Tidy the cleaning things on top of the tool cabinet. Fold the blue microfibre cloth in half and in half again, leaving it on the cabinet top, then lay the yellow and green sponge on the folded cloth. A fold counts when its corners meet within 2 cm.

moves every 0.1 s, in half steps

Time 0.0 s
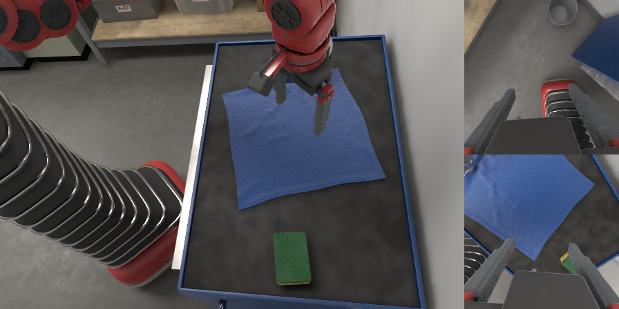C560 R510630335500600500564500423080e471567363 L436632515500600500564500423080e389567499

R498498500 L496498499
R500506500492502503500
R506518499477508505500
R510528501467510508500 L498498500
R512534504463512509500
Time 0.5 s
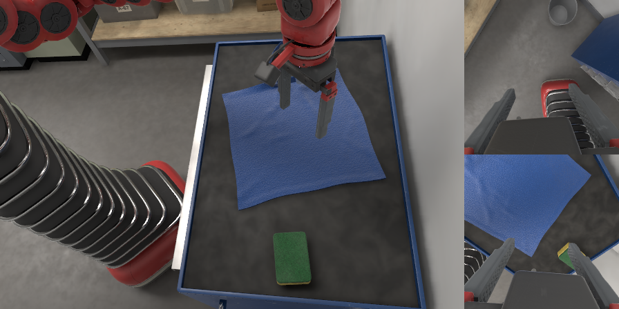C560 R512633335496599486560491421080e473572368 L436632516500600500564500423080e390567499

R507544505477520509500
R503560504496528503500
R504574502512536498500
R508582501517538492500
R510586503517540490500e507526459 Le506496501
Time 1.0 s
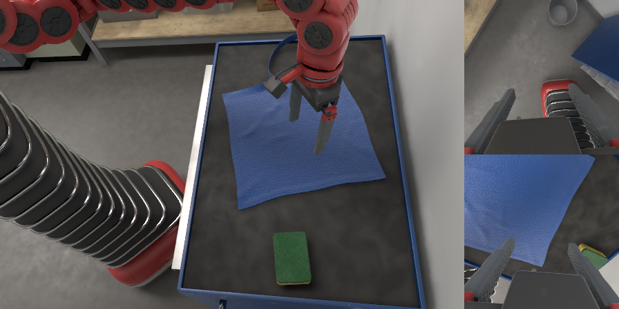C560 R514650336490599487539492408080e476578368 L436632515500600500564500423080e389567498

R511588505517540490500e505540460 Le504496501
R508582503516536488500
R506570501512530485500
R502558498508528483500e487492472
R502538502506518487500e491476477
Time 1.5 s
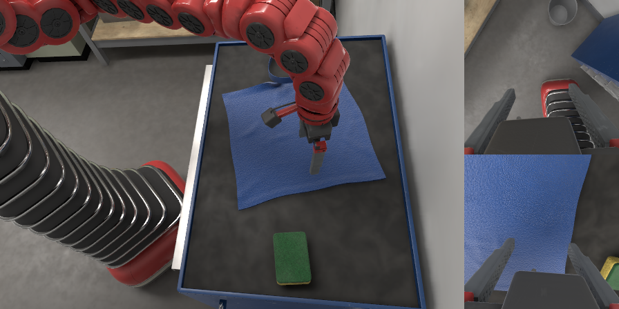C560 R516668336497600499513499401080e476584360 L436632515500600500564500423080e390567498

R499518506505508491500
hold
hold
hold
hold
hold
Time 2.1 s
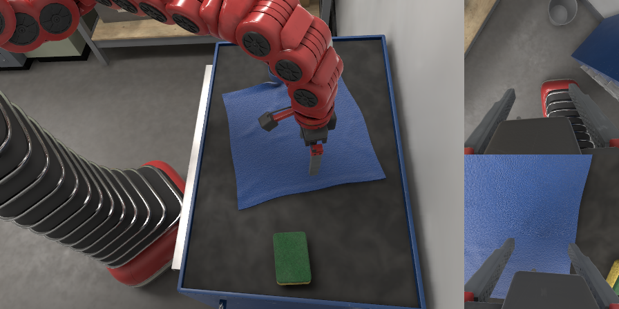C560 R516669337500600500511500401080e474582358 L436632516500600500564500423080e390567498

hold
R496494499e505492495
Re503488494
R496494499500500500500
hold
hold
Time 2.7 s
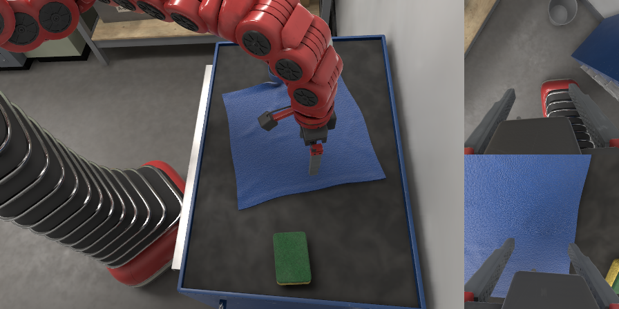C560 R516668337500600500511500401080e474580357 L436632515500600500564500423080e390567498

hold
R498536502e505538509
R498568502e511574509
R498576502e509572507
R498554500
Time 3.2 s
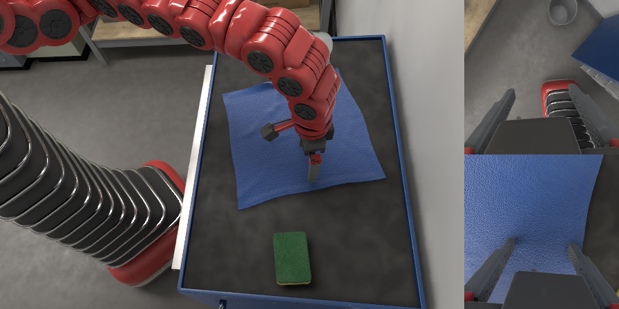C560 R516680337499600500511500401080e476589358 L436632516500600500564500423080e390567498

R498524502
R498506500
R498506500500500500500
hold
hold
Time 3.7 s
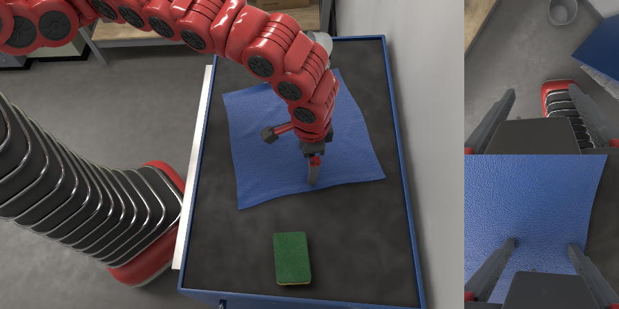C560 R516681337500600500511500401080e476591358 L436632516500600500564500423080e390567498

R496504485500504500500
R492504471500506500500
R487502458500510500500
R485502456500512500500
R488504468
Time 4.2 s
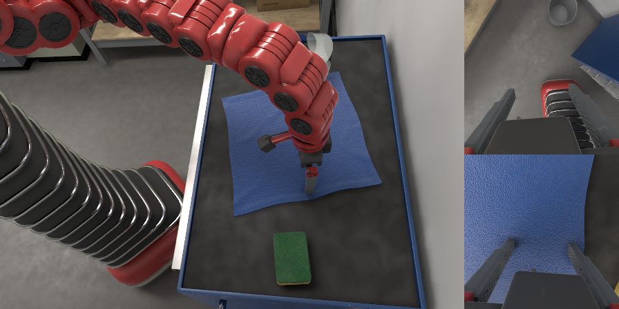C560 R514681331500600500505500400080e475592354 L436632516500600500564500423080e390567498

hold
hold
hold
hold
R489502474500506500500
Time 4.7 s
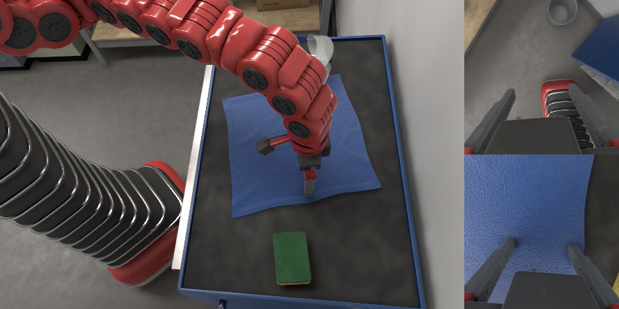C560 R514681330500600500504500400080e475592353 L436632516500600500564500423080e390567498

R485502456500512500500
R485504458
hold
R495502491
hold
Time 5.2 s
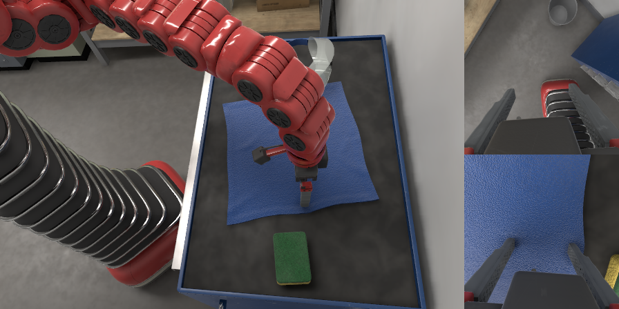C560 R512681325500600500499500400080e474592350 L436632516500600500564500423080e390567498

hold
hold
R497504496e499518506
Re497532510
R499504496e497542508
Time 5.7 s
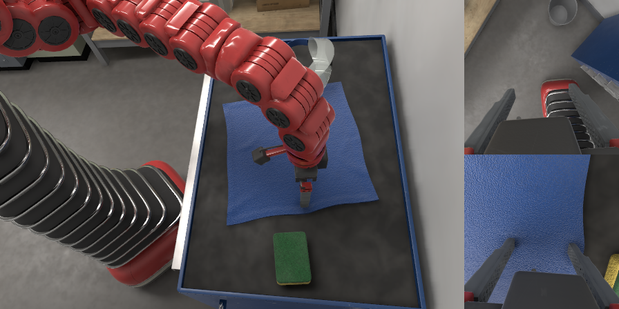C560 R512681324500600500499500400080e474594350 L436632516500600500564500423080e390567498

Re494542503
Re492544501 Le506508503
Re488542496
Re489538493
R498504498e487538488
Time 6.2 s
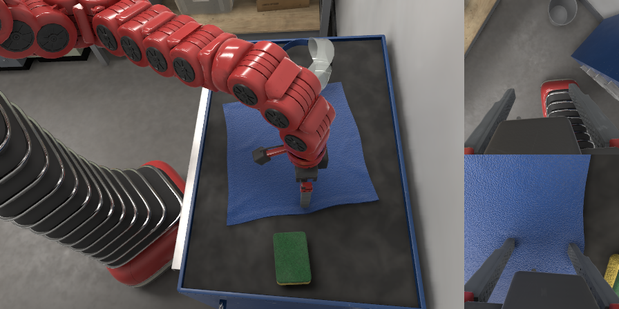C560 R512681324500600500499500400080e471603350 L436632516500600500564500423080e390568499

Re486542482
Re487540478
Re489536476
R498502498e491532473
Re489530472
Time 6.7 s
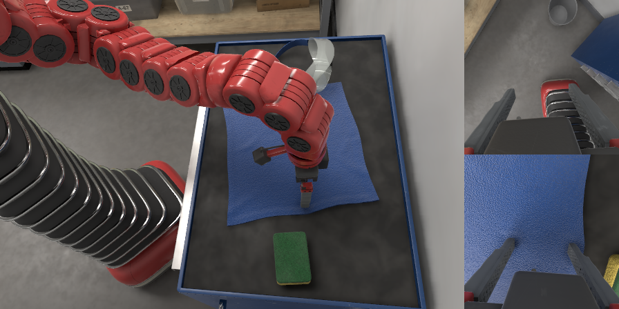C560 R512681324500600500499500400080e468611345 L436632516500600500564500423080e390568499

Re490530468
Re490528470
Re496528469
R493504493500504500500
R486504482500510500500e487518472
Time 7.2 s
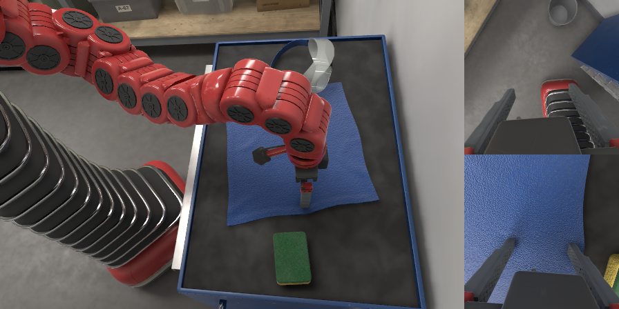C560 R512681324500600500499500400080e466616339 L436632516500600500564500423080e390568499

R474504470500520500500e480514467
R462502465500530500500e467514459
R461502471500530500500e468512464
R474502481500520500500
R487502492
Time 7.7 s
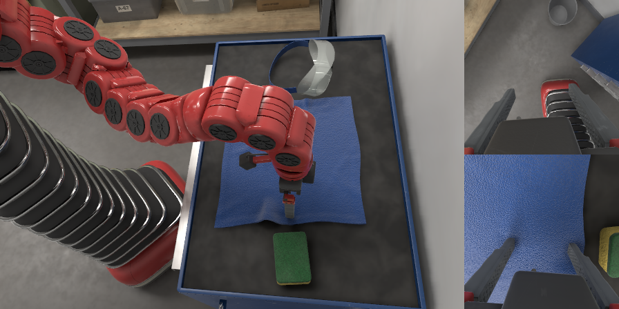C560 R506681318500600500481500402080e459619331 L436632515500600500564500423080e390568499

hold
hold
hold
R502502498499488494500e488516486
R508498497498476486500
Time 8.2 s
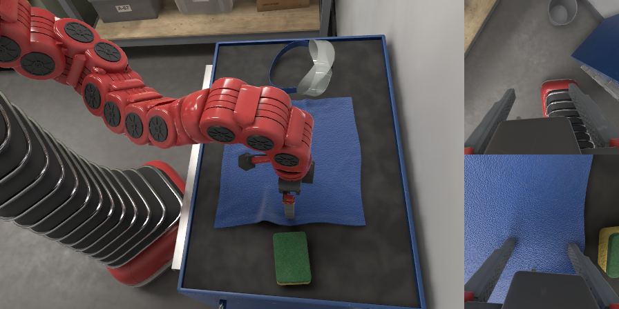C560 R506681318502600499484500401080e458619329 L436632516500600500564500423080e390568499

R511486495497480475500e453524454
R508472501498492469500e442516448
R507456525504500466500e438510452 Le506496501
R512442552510500467485e452500464 Le504498502
R518450579513498475500e483500492
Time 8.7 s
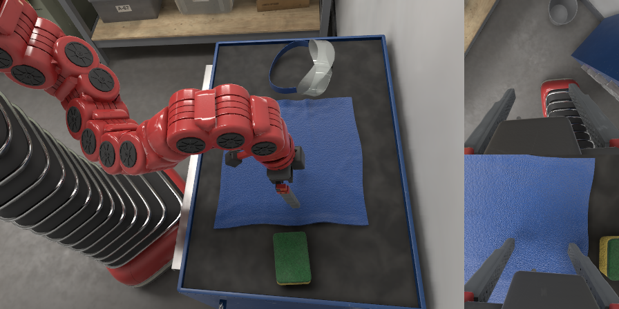C560 R509673324525597501491504401080e446623319 L436631515500600500564500423080e390568499

R530460597514498486470
R533482607513498496500
R535492607510498501479e543494560 Le500490498
R533506605505498505500
R529514603503498508495
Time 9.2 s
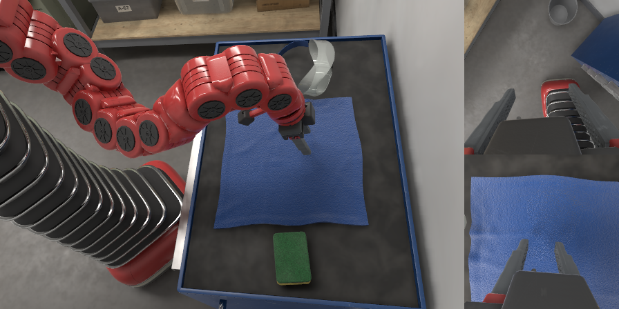C560 R517671348526596509492511401034e453622329 L436632515499600500564500423080e390567498

R523522602499498510500
R520526599494500513500
R516524593486502518500e555486634
R513518586481502522500e555472654
R505510571484502516500
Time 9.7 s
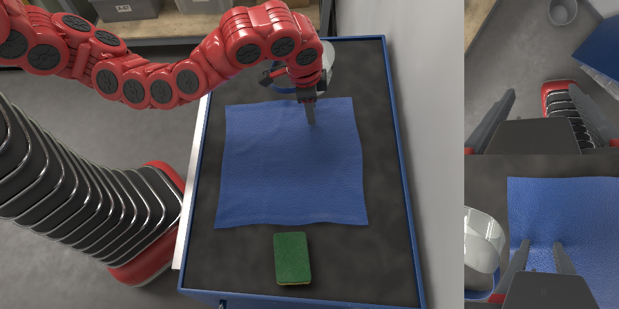C560 R522677370512599502491503400034e465620356 L436632516500600500564500423080e390567499

R501502559
R500498546496500501500e510488566
R501498538
R500498528 L496498498
hold
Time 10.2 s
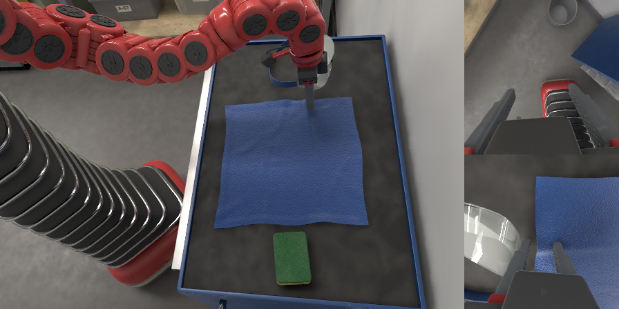C560 R522678379510599499490500400034e468618370 L436632516500600500564500423080e390568499

hold
hold
hold
R508482487 L496498499
R523468477
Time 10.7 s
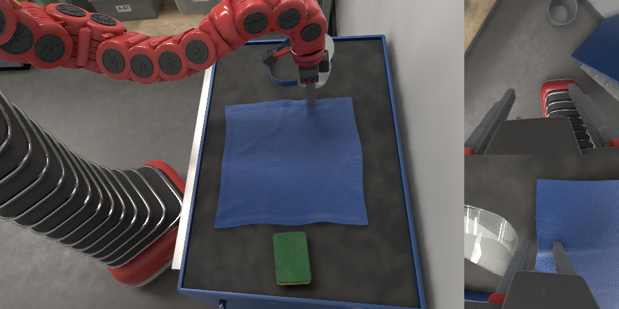C560 R524676379510599499490500400034e468617371 L436632515500600500564500423080e390568498

R558458473501500492500e535446539
R583462480500500482500e536440551
R593480498498496471500e522466545
R586496509496492465500
R555504511495494473500
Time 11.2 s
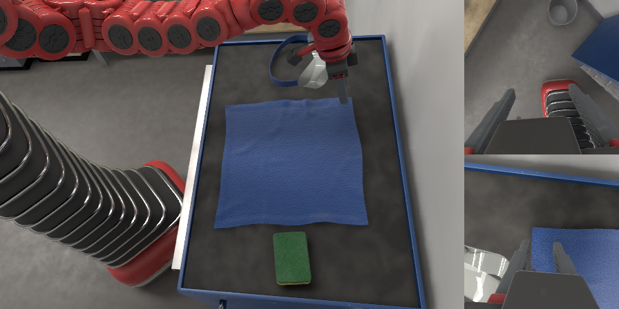C560 R542672377526596499494501400034e474609378 L436632516500600500564500423080e390568498

R524502505498496486500
R504498501
hold
hold
hold
hold
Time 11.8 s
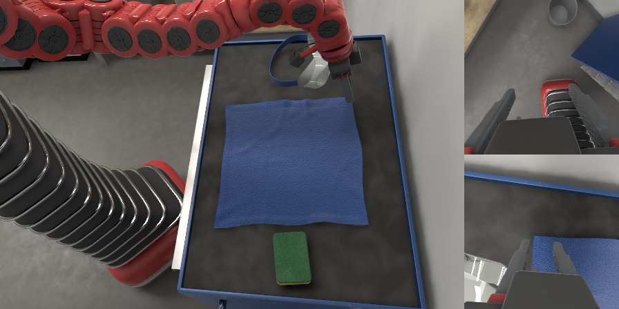C560 R544672377530595499495500400034e474610379 L436632516500600500564500423080e390568499

R502520496500498498500
R507538495499498496500
R507540495499498496500
R501528496
R498518498
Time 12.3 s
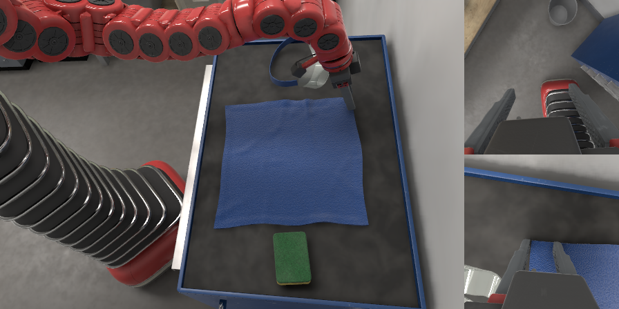C560 R545679377532595498496500400034e474614378 L436632516500600500564500423080e390568499

R496514498500500500491
R497508496
R497502492500500500490
R497502490500500500490
R497502490500500500490
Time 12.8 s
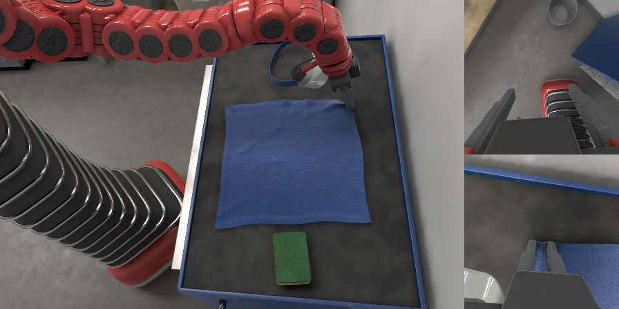C560 R545680375532595498496500400012e474615378 L436632516500600500564500423080e390568499

R497502490500500500492
R495502489500500500494
R495502489
R497502490
R497500492
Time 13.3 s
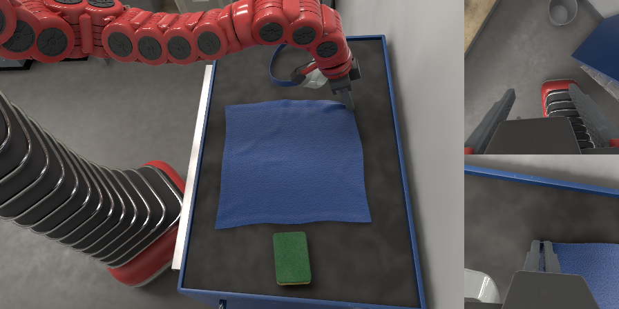C560 R545680374532595498496500400005e473616376 L436632516500600500564500423080e390568499

R497498494
R497498496500500500490
hold
hold
hold
R487468490497502506500
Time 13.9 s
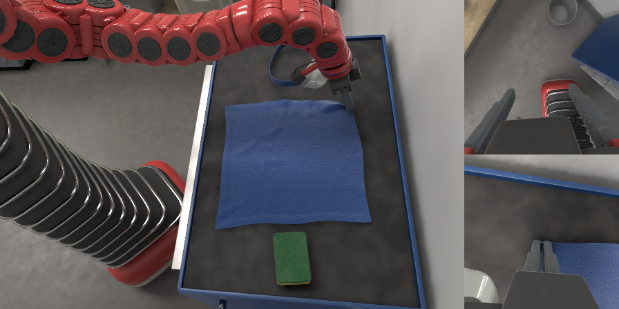C560 R545680374532595499496500400003e473616376 L436632516500600500564500423080e390568499

R474436483495502511500
R454406478490502519500
R436396480489504525500e510418530
R419396484486504530500e504402551
R405406490486506534500e500400564
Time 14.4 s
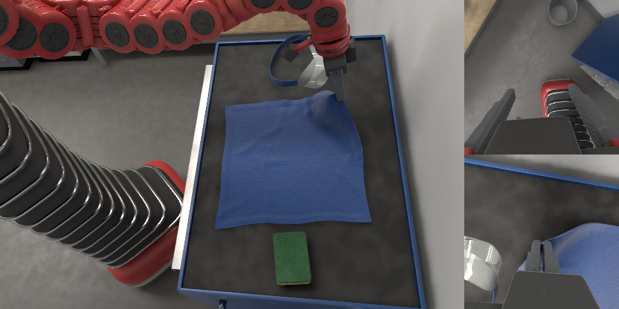C560 R535661369519598492495492400003e473602379 L436632515500600500564500423080e390568499

R391422498483506538500e497414570
R384440505483506542500e495426570
R382464511482506544500e495442570
R385486516482506544500e496452566 Le502498500
R388516524484506544500e494464560
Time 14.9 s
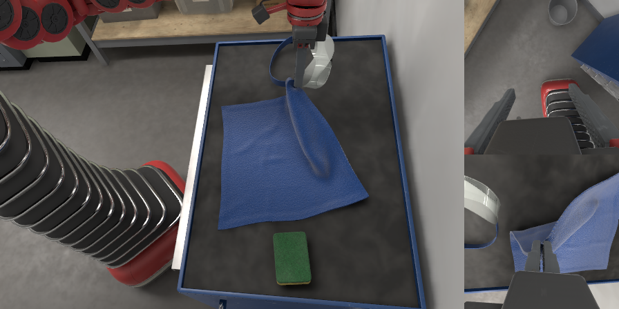C560 R510650370489597479495478403003e470586394 L436632516500600500564500423080e390567498

R391538532486504543500e493482552
R396560537489504537500e497496538 Le506502501
R406574538492504531500e501510526
R424582539497502524500
R441584537500502516500
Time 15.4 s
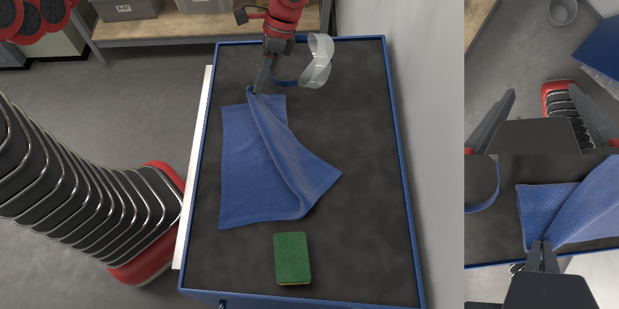C560 R488664379462588472499469405003e469586402 L436632516500600500564500423080e390568498

R460576529501502508500
R471562522
R484536514
hold
R498500502502500500500
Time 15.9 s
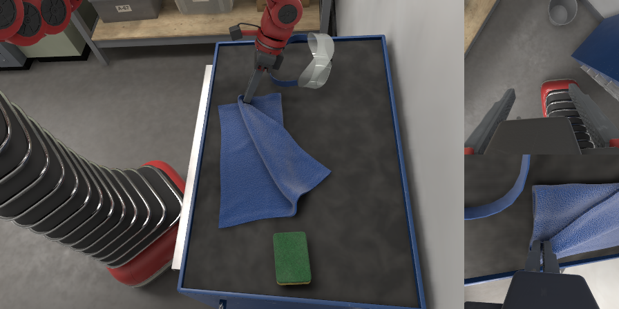C560 R483677384458587472500470405003e469592404 L436632516500600500564500423080e390568498

R498498500
hold
hold
hold
R480498499498500504500
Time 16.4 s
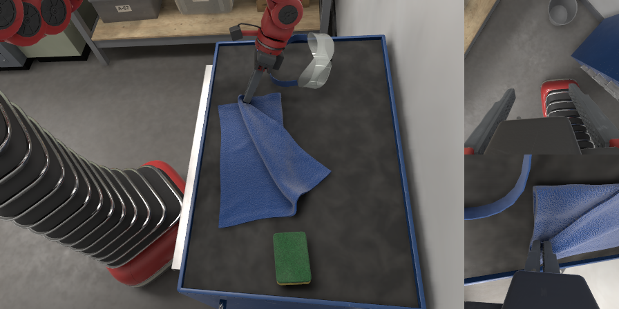C560 R483677384458586473500470405003e469592403 L436632516500600500564500423080e390568499

R464496501497500508523
R466494502497500508500
R482490500498500504531
R496488499
R504484502500500500500
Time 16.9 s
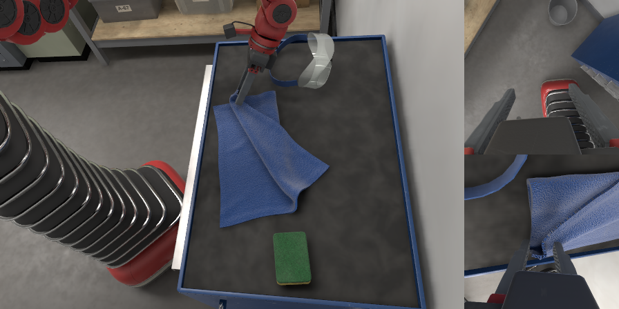C560 R478676384454584471501468405034e467592405 L436632516500600500564500423080e390568499

R513464508
R525444507504498499500
R543438477514486498500
R560444437525474495500e529464445
R577462399531462492500e534476420
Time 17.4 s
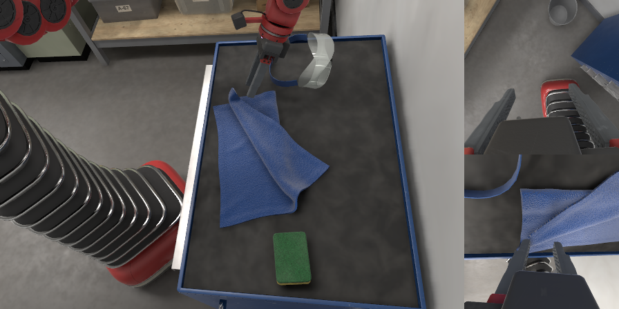C560 R488665379459588476511479403034e470585401 L436632516500600500564500423080e390568499

R590480382534456486500e534494408
R595498375535452480500e531502397
R593510375533450476500e528510391
R595516375532446472500
R595522375528446469500e525526382
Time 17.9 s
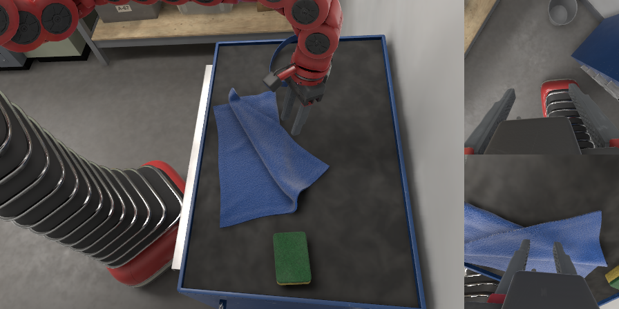C560 R510666351481598490546500411034e477584376 L436632516500600500564500423080e390568499

R594532379526444467500
R585540386522446467500e517540379 Le508498501
R558530425515462476500
R527512463508482485500
hold
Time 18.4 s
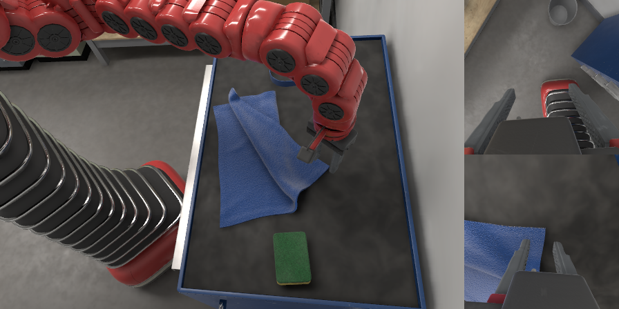C560 R524672332500600501571501429034e481589353 L436632515500600500564500423080e390568499

hold
hold
hold
hold
R498500498
